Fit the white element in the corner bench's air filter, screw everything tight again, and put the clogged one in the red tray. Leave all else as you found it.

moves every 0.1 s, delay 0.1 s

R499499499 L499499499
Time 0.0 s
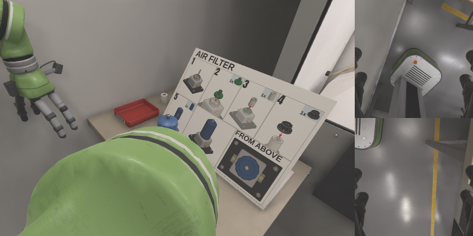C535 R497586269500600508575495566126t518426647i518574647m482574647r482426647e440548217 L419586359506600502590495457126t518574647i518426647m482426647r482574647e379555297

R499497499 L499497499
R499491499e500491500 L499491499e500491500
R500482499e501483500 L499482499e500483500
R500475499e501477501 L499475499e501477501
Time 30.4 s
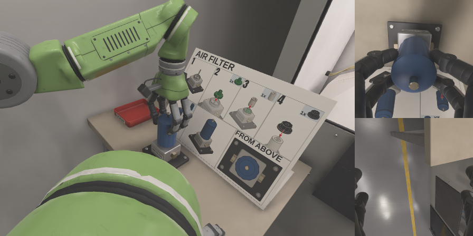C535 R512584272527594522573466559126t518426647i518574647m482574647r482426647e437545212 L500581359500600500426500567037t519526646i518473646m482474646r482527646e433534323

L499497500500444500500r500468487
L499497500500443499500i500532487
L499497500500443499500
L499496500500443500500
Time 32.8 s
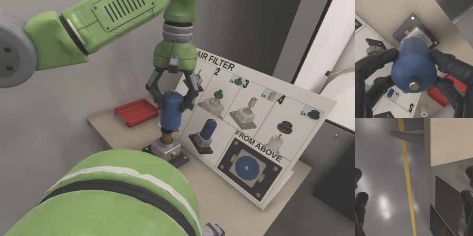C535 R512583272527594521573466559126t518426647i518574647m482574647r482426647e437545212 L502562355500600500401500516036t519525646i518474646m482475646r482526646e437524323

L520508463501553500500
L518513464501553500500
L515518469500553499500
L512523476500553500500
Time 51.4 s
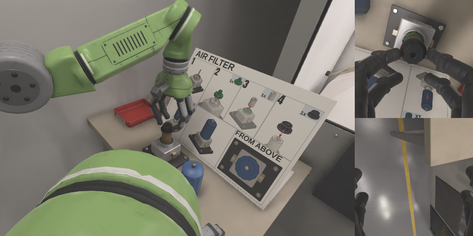C535 R512583272527594522573466559126t518426647i518574647m482574647r482426647e437546213 L502582363500600500419500559031t518523647i518477647m482477647r482523647e437537326

L502499492500556499500
L501499491500556499500
L500499490500556500500
L498499491500556500500
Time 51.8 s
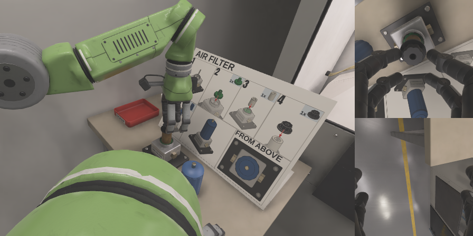C535 R512583272527594522573466559126t518426647i518574647m482574647r482426647e437546213 L504582360500600500488500599031t518523647i518477647m482477647r482523647e437534325

L496500492500556500500
L495499492500556500500
L493499493500557500500
L492499494500556500500
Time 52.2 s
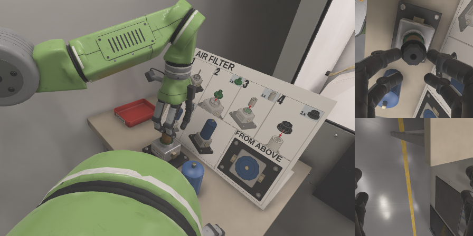C535 R512584272527594522573466559126t518426647i518574647m482574647r482426647e437546213 L503582357500600500564500577031t518523647i518477647m482477647r482523647e435532323

L491500496500556500500
L491499498500556500500
L491499500500557500500
L491499501500556500500
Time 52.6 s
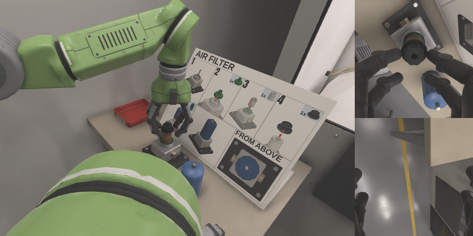C535 R512583272527594522573466559126t518426647i518574647m482574647r482426647e437546213 L500582355500600500600500505031t518523647i518477647m482477647r482523647e431529321

L491500503500556500500
L492500504500556500500
L493499506500557500500e497498501
L494499507500555500500e499501502
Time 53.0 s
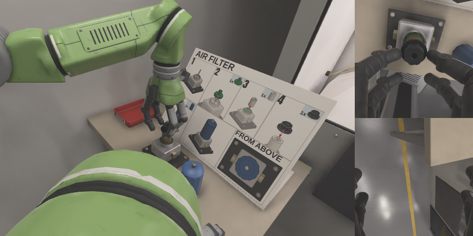C535 R512583272527594522573466559126t518426647i518574647m482574647r482426647e437546213 L497582356500600500571500430031t518523647i518477647m482477647r482523647e428526320

L496500506500547500500e500500503
L498499505500537500500
L498499503500521500500
hold
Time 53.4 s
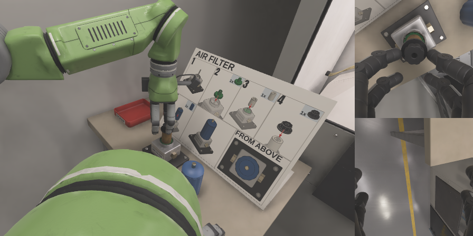C535 R512583272527594522573466559126t518426647i518574647m482574647r482426647e437547213 L495582359500600500511500401031t518523647i518477647m482477647r482523647e428525321

L499500499500501500500
hold
Lt500496500i500504500m500503500r500497500
L499499499500499500500t500494500i500506500m500505500r500495500
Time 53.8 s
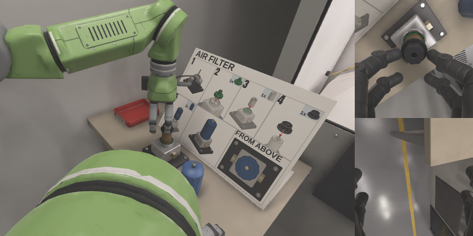C535 R512583272527594522573466559126t518426647i518574647m482574647r482426647e437547213 L495582359500600500504500400031t518523647i518477647m482478647r482523647e428525321

L499499499500497500500t500494500i500506500m500505500r500494500
L499499499501495500500t500494500i500506500m500505500r500494500
L500499498501493500500t500499499i500501499m500505500r500494500
L500499497500484500500t500495498i500507498m500504499r500496499
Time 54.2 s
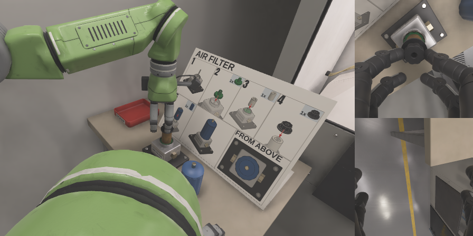C535 R512583272527594522573466559126t518426647i518574647m482574647r482426647e437547213 L495582359500600500509500400022t518519648i518481648m482483647r482516647e428525321

L500499496500473500500t500489496i500517494m500512495r500488495
L502499494500460500500t501482493i500525489m500519490r500481490
L503499493500450500500t501480492i500527488m500520490r500480490
L505499493500445500500
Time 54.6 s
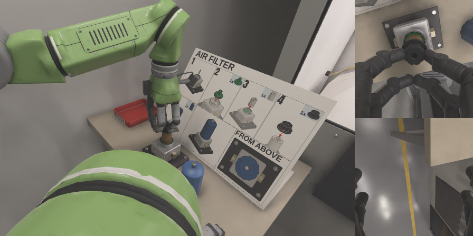C535 R512583272527594522573466559126t518426647i518574647m482574647r482426647e437547213 L496582357500600500552500415020t518518647i518482647m482494642r482505642e428527321

L506499494501444500500t500480492i500527488m500513494
L507499496501444499500
L508499498500443499500
L508499500500443500500
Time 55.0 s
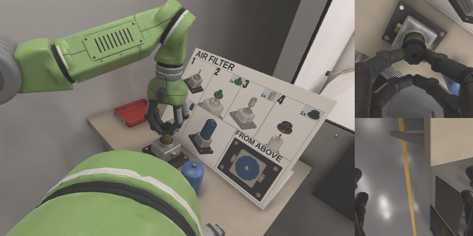C535 R512583272527594522573466559126t518426647i518574647m482574647r482426647e437547213 L499582355500600500598500480019t518517647i518482647m482494642r482505642e430531321

L508499502500444500500
L507499503500444500500t500482492i500526488m500512494r500488494
L506499505500444500500
L505499506501444500500t500483493i500525489m500511495r500489495
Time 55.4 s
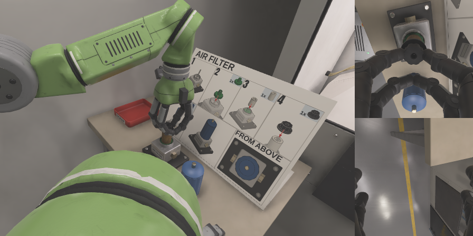C535 R512583272527594522573466559126t518426647i518574647m482574647r482426647e437547213 L503582356499600500581501558019t518517647i518482647m482494642r482505642e434534322

L503499507501444499500
L502499508500443499500
L500499508500444500500m500510495
L498499508500444500500t501484493i500525489r500490495
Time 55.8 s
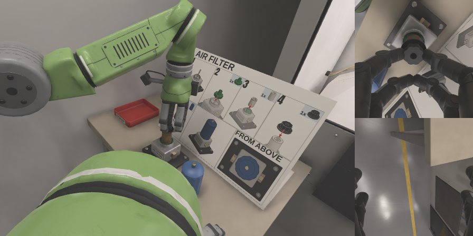C535 R512583272527594522573466559126t518426647i518574647m482574647r482426647e437547213 L504582359500600499512501599019t518517647i518482647m482494642r482505643e437538324

L497499508500443500500
L495499508500444500500
L493499507501444500500
L492499505501444500500
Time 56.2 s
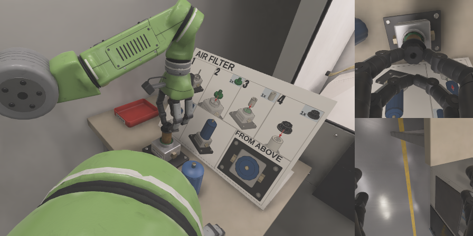C535 R512584272527594522573466559126t518426647i518574647m482574647r482426647e437547213 L503582362500600499436501577019t519517647i518482647m482494642r482505643e438541326

L491499504500444500500e498505502
L491499502500444500500
L490498500500444500500
L490498498500444500500
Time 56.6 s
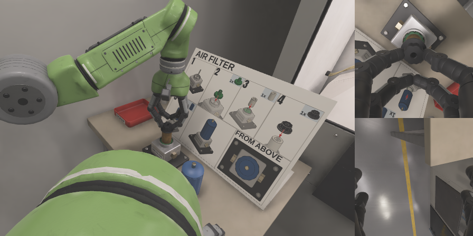C535 R512583272527594522573466559126t518426647i518574647m482574647r482426647e437547213 L500582364500600500400500505019t519517647i518482647m482494642r482505643e437544327

L491498497500443500500
L492497495500444500500
L493497494500446500500
L495497494500453500500
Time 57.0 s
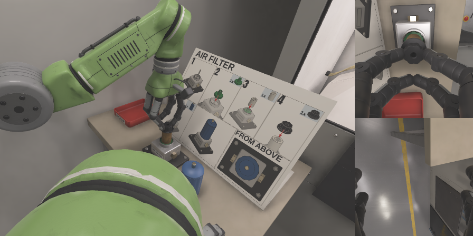C535 R512583272527594522573466559126t518426647i518574647m482574647r482426647e437547213 L496581362500600501428500430019t519517647i518482647m482494642r482505643e434547326

L496497495500463500500
L498497497500479499500
L499497499500492499500
hold
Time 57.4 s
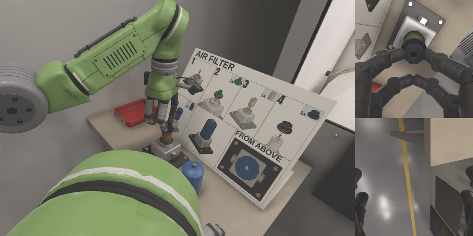C535 R512583272527594522573466559126t518426647i518574647m482574647r482426647e437547213 L495581361500600501466501406020t519517647i518482647m482494642r482505643e433547324

hold
L499497500500501500500t500487495i501519492m500508496r500492496
L499498500500503500500t500495499i500507498m500503499r500497499
Re501501501 L499499500500505500500t500501500i500499500m500499500r500501500e499495500
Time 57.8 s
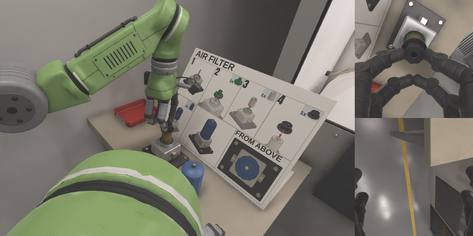C535 R512583272527594522573466559126t518426647i518574647m482574647r482426647e437547213 L495581361500600501465500406020t519518647i518482647m482494643r482505643e433547325

Re501502501 L499499500499507499500i500499500m500499500r500501500e499494500
L500500501499516499500t500501499i500498500m500498500r500502500
L501501503500526500500t500502500i500498500m500498500r500502500
L503500504500540500500t500505499i500495499m500492501r500508501
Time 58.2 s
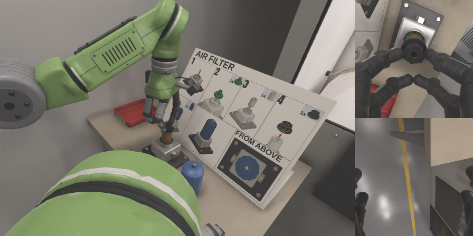C535 R512584272527594522573466559126t518426647i518574647m482574647r482426647e437547213 L496581361500600500449500414025t519520647i518479648m482492643r482508643e433545325

L505500504500550500500t500505499m500489502r500512502
L506500504500555500500t500502499i500498499m500489502r500512502
L507500503500556500500m500492502r500509502
L507499501500557500500t500499500i500501500m500495502
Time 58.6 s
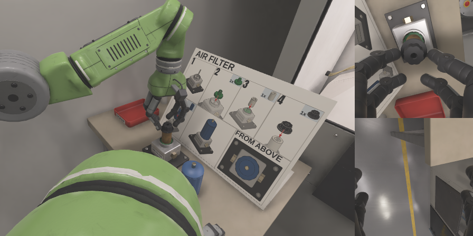C535 R512584272527594522573466559126t518426647i518574647m482574647r482426647e437547213 L498582364500600500405500470033t519524646i518476647m482481645r482519645e434542326

L507499499500556499500r500503501
L507499497500556499500i500501500m500498501
L507499495500556500500t500499500
L506499494500556500500
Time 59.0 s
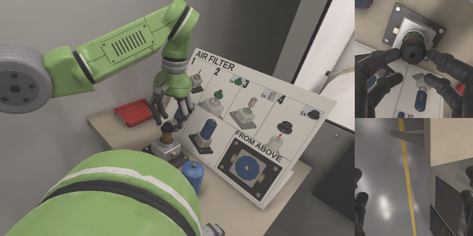C535 R512583272527594522573466559126t518426647i518574647m482574647r482426647e437547213 L502582363500600499413500549031t519524646i518477647m482478646r482522646e436538326

L505499493500557500500
L503499492500556499500
L501499491500556499500
L499499490500556500500
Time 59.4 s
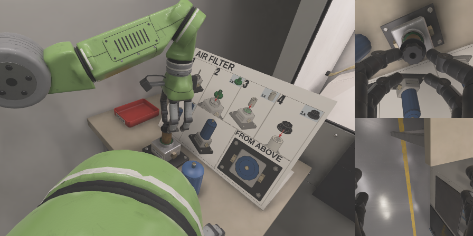C535 R512584272527594522573466559126t518426647i518574647m482574647r482426647e437547213 L504582361500600500478500597030t519523646i518477647m482477647r482523646e437534325

L498499491500556500500
L496499492500557500500
L495499492500557500500
L493499493500556500500
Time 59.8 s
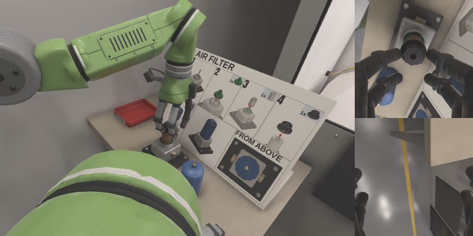C535 R512583272527594522573466559126t518426647i518574647m482574647r482426647e437547213 L503582357500600500557500582030t519523646i518477647m482477647r482523646e436532323

L492499494500556500500
L491499496500556500500
L491499498500556500500
L491500500500556500500
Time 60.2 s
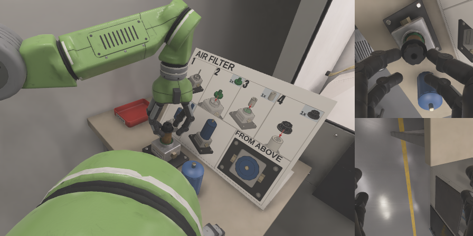C535 R512583272527594522573466559126t518426647i518574647m482574647r482426647e437547213 L500581355500600500599500515030t519523646i518477647m482477647r482523646e432529321

L491500501500556500500
L491499503500557500500
L492499504500556500500
L493500506500556500500e497497502
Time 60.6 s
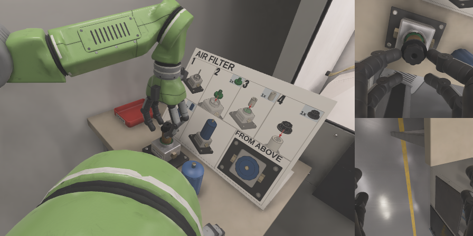C535 R512583272527594522573466559126t518426647i518574647m482574647r482426647e437547213 L497581356500600500578500437030t519523646i518477647m482477647r482523646e429526320

L494499507500555500500e499501503
L496499506500548500500e501502503
L498499505500537500500e502498503
L499500503500521500500
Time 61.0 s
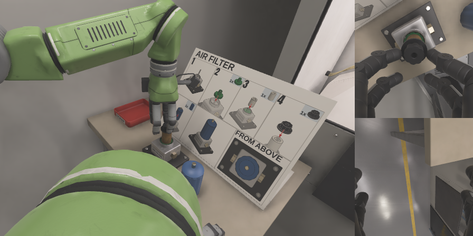C535 R512583272527594522573466559126t518426647i518574647m482574647r482426647e437548213 L495582358500600500516500401030t519523646i518477647m482477647r482523646e428526321

hold
hold
hold
L499499499500499500500t500498500i500503500m500503500r500498500
L499499499500497500500t500492500i500509500m500505500r500493500
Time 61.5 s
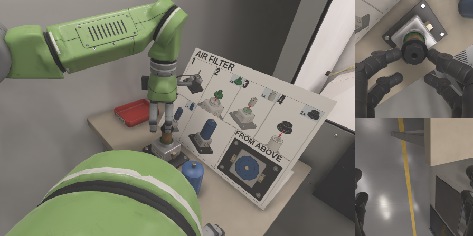C535 R512583272527594522573466559126t518426647i518574647m482574647r482426647e437547213 L495582359500600500504500400030t519523646i518477647m482477647r482523646e428525321

L499499499500495500500t500491500i500505500r500491500
L499499498500493500500t500496500i500505500m500505500r500496500
L499499497500484500500t500501499i500500499m500505500r500496500
L500499496500473500500m500505500
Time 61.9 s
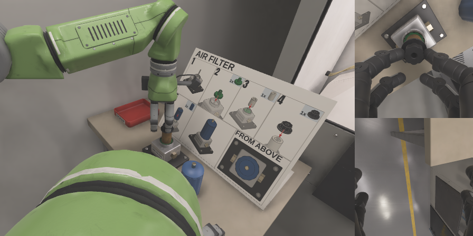C535 R512583272527594522573466559126t518426647i518574647m482574647r482426647e437547213 L495581359500600500510500401022t519518647i518480647m482482647r482516646e428525321

L502499494500460500500t500491497i500511496m500508497r500492497
L503500493500450500500t500484495i500521492m500515493r500484493
L505499493500445500500t500479492i500527488m500520489r500478489
L506499494500444500500i500526489m500515492r500484492
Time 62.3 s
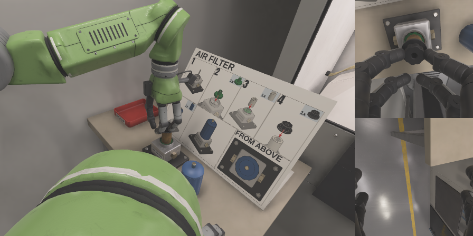C535 R512583272527594522573466559126t518426647i518574647m482574647r482426647e437547213 L496582356500600500560500420020t519518646i518482646m482491644r482508644e428528321

L507499496500443500500
L507499498500443500500
L507499499500443500500
L507499501501444500500
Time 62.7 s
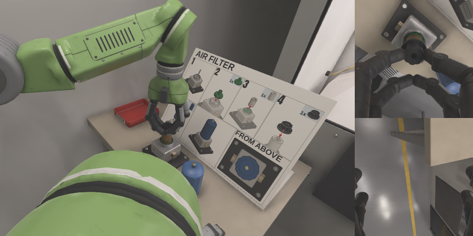C535 R512583272527594522573466559126t518426647i518574647m482574647r482426647e437547213 L499581355500600500600500490019t519517646i518482646m482494642r482505642e431532321

L507499503501444500500
L506499505500444500500
L505499506500444500500
L504499507500443500500
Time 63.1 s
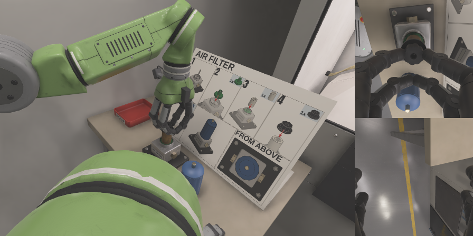C535 R512583272527594522573466559126t518426647i518574647m482574647r482426647e437547213 L503581356500600500575500566019t519517646i518482646m482494642r482505642e435535323

L502499508500443499500
L500499508501444499500
L498499508501444500500
L497499508500444500500
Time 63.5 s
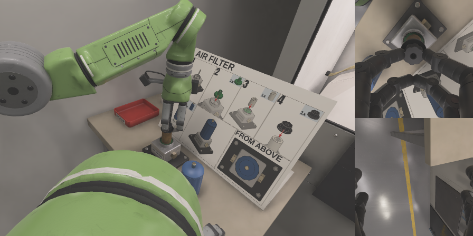C535 R512583272527594522573466559126t518426647i518574647m482574647r482426647e437547213 L504581359500600500502500600019t519517646i518482647m482494642r482505642e438538325

L495499508500444500500
L494499507500443500500
L493499505500444500500
L491499504500444500500
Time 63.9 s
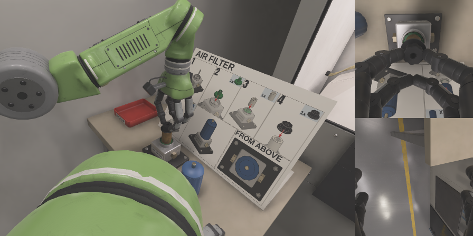C535 R512583272527594522573466559126t518426647i518574647m482574647r482426647e437547213 L503581363500600500428500569019t519517646i518481647m482494642r482505642e438541327

L491499502500444500500
L491498500500444500500
L491498499500444500500
L491498497500444500500
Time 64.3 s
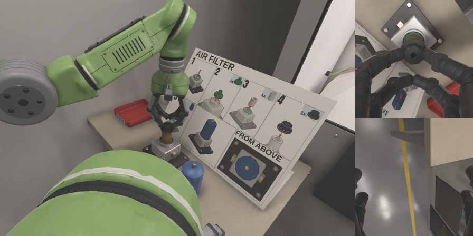C535 R512583272527594522573466559126t518426647i518574647m482574647r482426647e437547213 L499581364500600500400500494019t519517646i518481647m482494642r482505642e436545327

L492497495500444500500
L493497494500445500500
L494497494500453500500
L496497495500463500500
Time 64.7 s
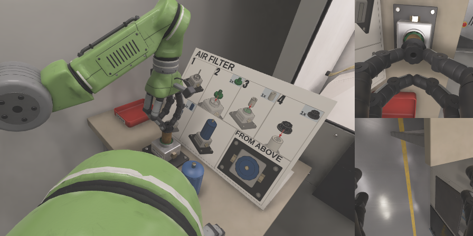C535 R512584272527594522573466559126t518426647i518574647m482574647r482426647e437547213 L496581362500600500436500423019t519517646i518482647m482494642r482505642e434547325

L498497497500479500500
L498497499500492500500
L499497500
hold
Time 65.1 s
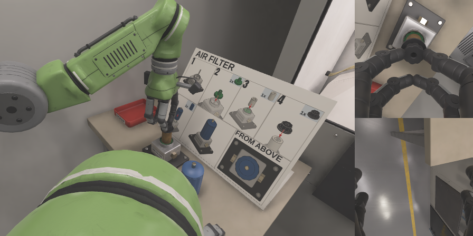C535 R512583272527594522573466559126t518426647i518574647m482574647r482426647e437547213 L495581361500600500466500406019t519517646i518482647m482494642r482505642e433546324

Lt500486495i500521492m500509496r500491496
L499498500500501499500t500495499i500507498m500503499r500497499
L499498500500503499500t500501500i500499500m500499500r500501500
Re501501501 L499499500500505500500i500498500m500499500r500501500e499495500
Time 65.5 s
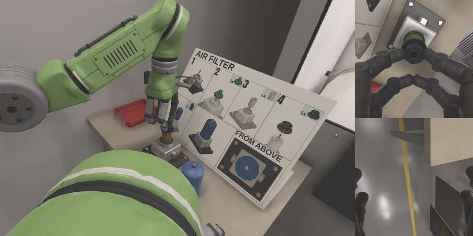C535 R512583272527594522573466559126t518426647i518574647m482574647r482426647e437547213 L496581361500600500465500406021t519518647i518482647m482493643r482505643e433546325

L499500501500507500500t500501499i500498500m500498500r500502500
L500501501500516500500t500501499i500498500m500498500r500502500
L501501503500527500500t500504500i500495500m500493501r500508501
L503500504500540500500i500497499m500490502r500512502
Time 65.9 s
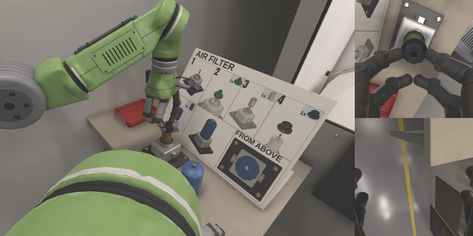C535 R512583272527594522573466559126t518426647i518574647m482574647r482426647e437547213 L496581361500600501449500414026t519520647i518479647m482491643r482508643e433545325

L505500505499550500500t500502500m500489503r500512503
L506500504499555500500r500509503
L507499502500556500500m500495502
L507499500500556499500i500501500m500497501r500503501
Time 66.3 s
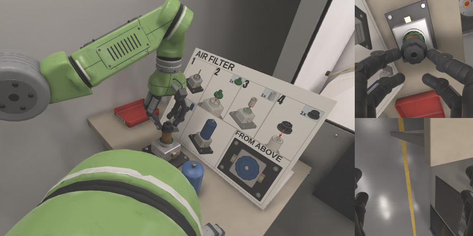C535 R512583272527594522573466559126t518426647i518574647m482574647r482426647e437547213 L498581364500600500405500470031t519523647i518476646m482480646r482520646e435542326

L507499498500556499500
L507499497500556500500
L507499496500556500500m500499500r500501500
L506499494500556500500
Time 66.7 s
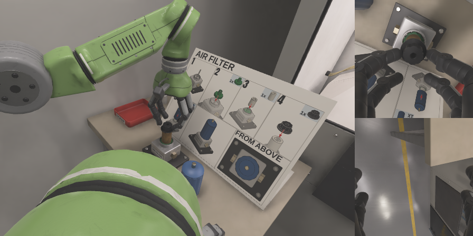C535 R512583272527594522573466559126t518426647i518574647m482574647r482426647e437547213 L502581363500600500413500549030t519523647i518477646m482478647r482522647e436538326

L504499493500556500500
L503499492500556499500
L502499491500554499500
L500499492500547500500
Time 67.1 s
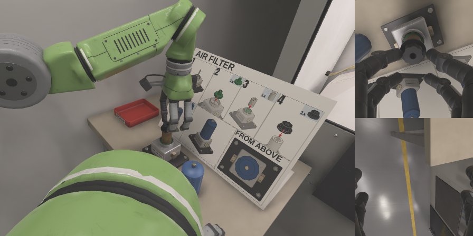C535 R512584272527594522573466559126t518426647i518574647m482574647r482426647e437547213 L504581361500600500477500597030t519523647i518477646m482477647r482523647e437535325

L499499494500537500500
L499499497500521500500
hold
L499499499
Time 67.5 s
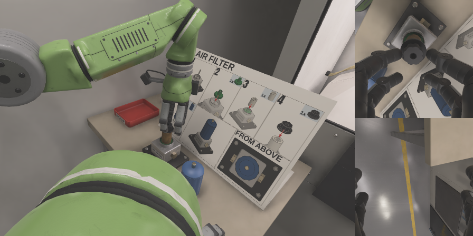C535 R512583272527594522573466559126t518426647i518574647m482574647r482426647e437547213 L504581359500600500521500598030t519523647i518477646m482477647r482523647e437533324

hold
Lt499497500i500502500m500503500r500497500
L499499500500499500500t499495500i500508500m500505500r500495500
L499499500500498500500t500495500i500509500m500505500r500495500
L499499500500496499500t500495500i500499500m500505500r500495500
